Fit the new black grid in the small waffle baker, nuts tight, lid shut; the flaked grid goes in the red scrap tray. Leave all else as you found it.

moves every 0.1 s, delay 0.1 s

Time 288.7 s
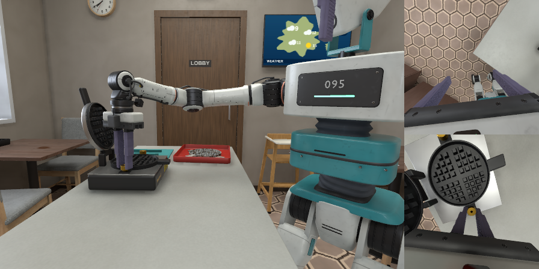C509 R438556423499600500586501449026e490502475 L554481320500600500434500575128e621446320

hold
hold
R501499502501512499500
R501499502501525499500
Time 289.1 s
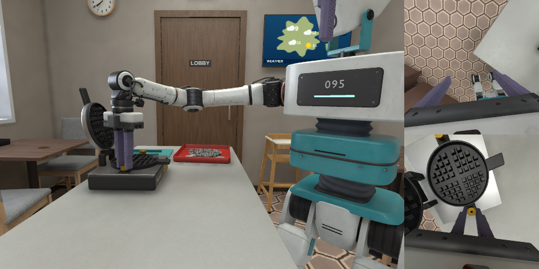C509 R438556423499600499584501446026e490502476 L554481320500600500434500575128e621446320

R501499502501529499500
R501499502500527500500
R501499502500517500500
hold
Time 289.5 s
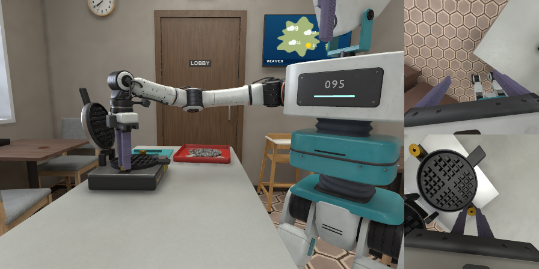C509 R438556423499600500557500418026e490502476 L553481320500600500434500575128e621446320

hold
R501499502501513499500
R501499502501526499500
R501499502500530499500
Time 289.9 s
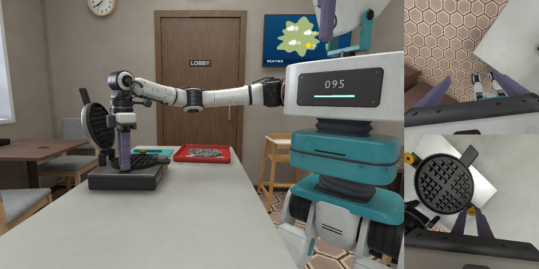C509 R438556423499600500543501410026e490503475 L553481320500600500434500575128e621446320

R502499501500528500500
R502499501500518500500
hold
R500499501
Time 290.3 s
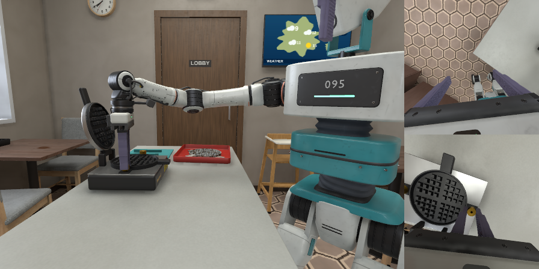C509 R438556423499600500513500401026e490503475 L554481320500600500434500575128e621446320

hold
R500499501500502500500
R500499501500513500500
R500499501500524500500
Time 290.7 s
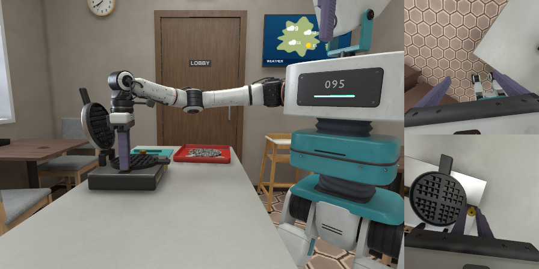C509 R438556423499600500505500400025e490503475 L554481320500600500434500575128e621446320

R499499501501529500500
R499499501501529500500
R500499502500519500500
R500499502
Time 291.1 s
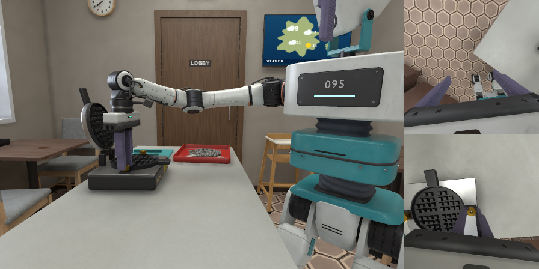C509 R438556423500600500470500405025e490504475 L553481320500600500434500575128e621446320

hold
hold
R500499501501507500500
R500500502501513500500
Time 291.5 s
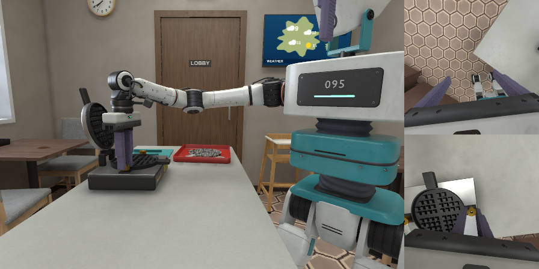C509 R438556423500600500466500406025e490504475 L554481320500600500434500575128e621446320

R500500502500515500500
R500500502500513500500
R500500502501509500500
hold
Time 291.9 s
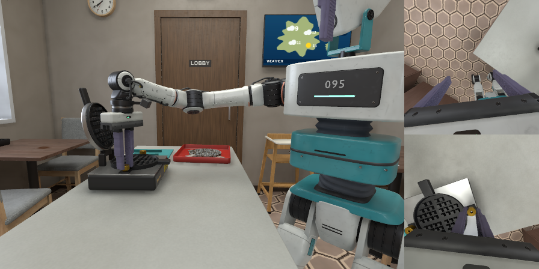C509 R438556423500600500451500413026e490504475 L554481320500600500434500575128e621446320

hold
R500500502500506499500
R500500502500511499500
R501500501501513500500
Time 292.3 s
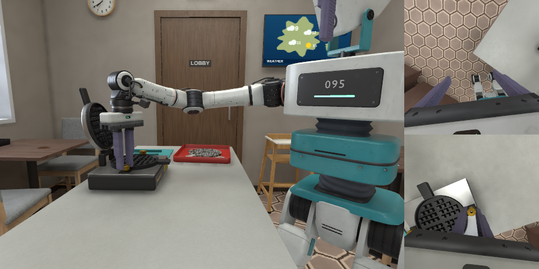C509 R438556423500600500444500417026e490504475 L554481320500600500434500575128e621446320

R501500501501513500500e500497501
hold
R500500501500503500500
hold
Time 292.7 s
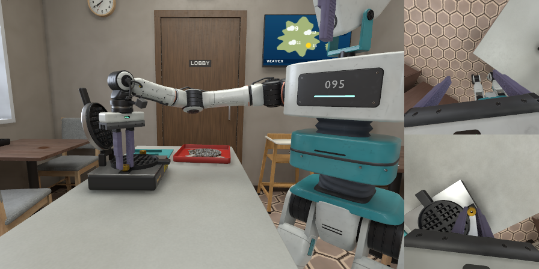C509 R438556423500600500434500425025e490503475 L554481320500600500434500575128e621446320

hold
R500500501500505500500
R500499501500510500500
R501499502500513499500
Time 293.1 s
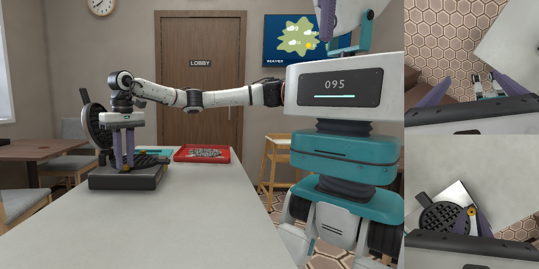C509 R438556423500600500429500429025e490503475 L554481320500600500434500575128e621446320

R501499501501513499500
R501499501501509500500
hold
hold
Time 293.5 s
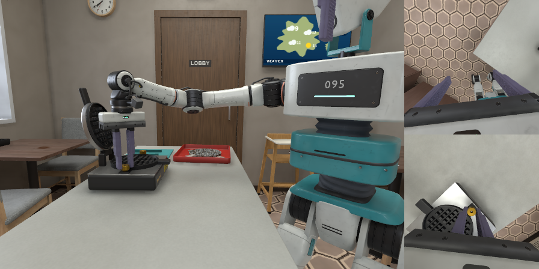C509 R438556423500600500422500437025e490503475 L553481320500600500434500575128e621446320

R501499502500507500500
R501499502500512500500
R501499501500514499500
R501499501501513499500
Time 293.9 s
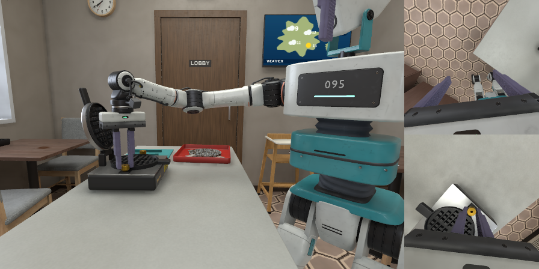C509 R438556423500600500415500448026e490504475 L553481320500600500434500575128e621446320

R501500500501508499500
R502500500500504500500
hold
hold
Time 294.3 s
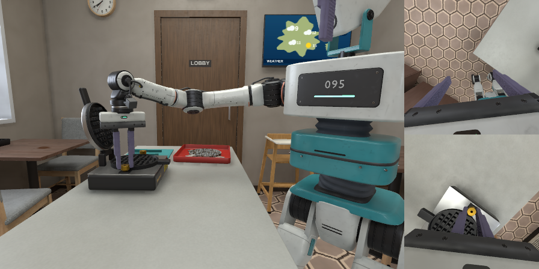C509 R438556423500600500411500454026e490504475 L553481320500600500434500575128e621446320

R501500501500500499520
hold
hold
hold
hold
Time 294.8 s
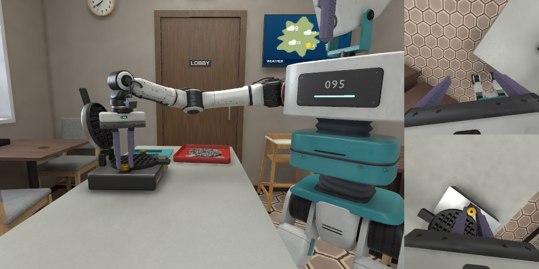C509 R438556423500600500411500455034e490504475 L554481320500600500434500575128e621446320

hold
hold
hold
hold
R500494499500483500500
